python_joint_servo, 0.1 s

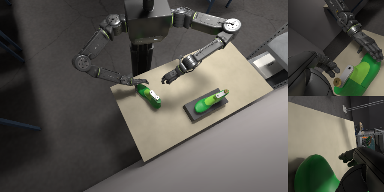R joints 82 50 -135 119 -8 3 14, 341 -81 63, 45 36 -82, -54 84 7, 81, tips 12 -21 98, 17 98 100, 3 99 100, -11 98 98, -23 93 82. L joints 110 51 -115 123 105 -39 -17, 411 81 267, 1 0 -100, -17 99 0, 46, tips 13 -10 104, 20 -68 105, 5 -69 105, -8 -34 55, -18 -33 50. Torso joints 846. Base. Camera 811 -182 1099, -35 9 -93, 18 98 3
right.servo_j([1.427, 0.878, -2.348, 2.084, -0.144, 0.046, 0.245])
right.gripper.move(0.081)
right.move_thumb(0.012, -0.021, 0.098)
right.move_index(0.017, 0.098, 0.100)
right.move_middle(0.003, 0.099, 0.100)
right.move_ring(-0.011, 0.098, 0.098)
right.move_little(-0.023, 0.093, 0.082)
left.servo_j([1.911, 0.885, -2.006, 2.153, 1.831, -0.684, -0.293])
left.gripper.move(0.046)
left.move_thumb(0.013, -0.010, 0.104)
left.move_index(0.020, -0.068, 0.105)
left.move_middle(0.005, -0.069, 0.105)
left.move_ring(-0.008, -0.034, 0.055)
left.move_little(-0.018, -0.033, 0.050)
torso.move(0.846)
base.move(0.000, 0.000, 0.000)

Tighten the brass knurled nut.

right.servo_j([1.651, 0.978, -2.511, 2.201, -0.146, 0.096, 0.267])
right.move_thumb(0.014, -0.025, 0.094)
right.move_index(0.017, 0.104, 0.094)
right.move_middle(0.003, 0.104, 0.096)
right.move_ring(-0.011, 0.104, 0.094)
right.move_little(-0.024, 0.100, 0.076)
left.servo_j([1.911, 0.886, -2.003, 2.150, 1.842, -0.693, -0.300])
left.move_thumb(0.012, -0.010, 0.104)
